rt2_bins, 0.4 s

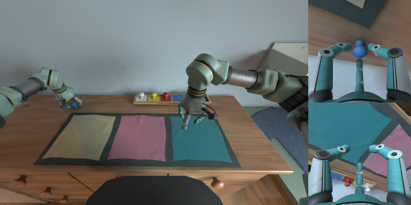R 443 -144 1000, 0 0 -100, 1 100 0, 53, tips 0 -35 146, 30 17 146, -30 17 146. L 662 500 907, 32 13 -94, -76 62 -17, 45, tips 0 31 146, 26 -15 146, -26 -15 146. Base. Head 0 41. Camera 111 1 1401, 75 0 -66, 0 -100 0

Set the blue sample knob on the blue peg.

0 128 128 128 128 128 128 160 128 128 128 128 128 128 128 128 128 128 128 128 128 128 128 208 128 123 127 122 132 127 133 131 127 128 128 128 128 128
